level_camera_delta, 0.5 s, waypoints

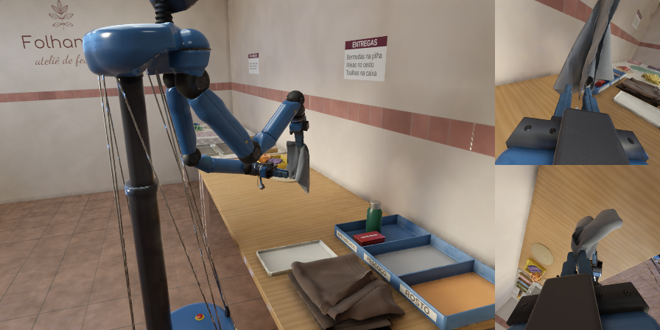R 229 358 1580, 14 93 34, -44 37 -82, 10. L 174 525 1640, 85 3 -52, -52 0 -86, 24. Base. Camera 720, -1 28 96, 100 4 0

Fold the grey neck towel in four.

R500500500500500500495 L505500497500500500495 B500500500
